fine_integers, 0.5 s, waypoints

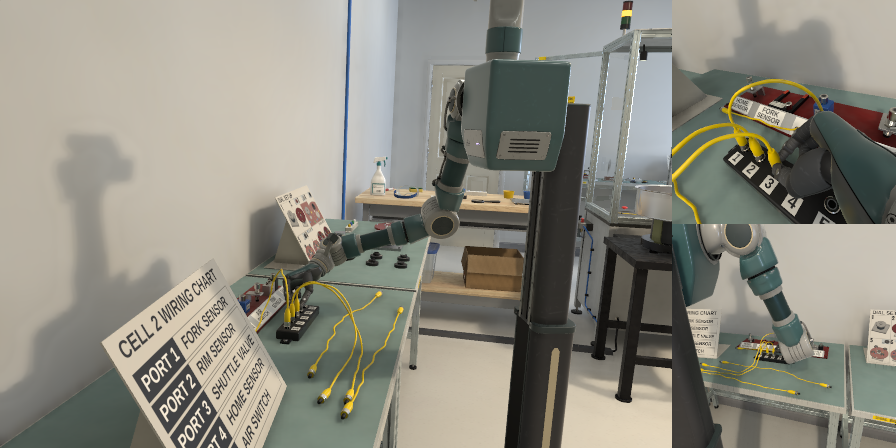R 491 -189 52, -1 73 -68, 99 8 7, 0, tips 16 39 122, 16 58 124, 7 46 63, -10 43 56, -22 42 51. Base. Camera 459 1193 535, -5 -98 -18, -100 4 3
49061,-18891,5197,-16465,-18422,-7965,0,1615,3878,12237,1603,5768,12402,686,4566,6272,-1022,4297,5622,-2209,4224,5095,0,0,0

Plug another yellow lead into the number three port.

49020,-18948,5224,-16445,-18423,-7951,0,1732,6748,10751,2296,2496,10504,676,4498,6264,-1033,4285,5601,-2165,4203,5071,-6,1,1
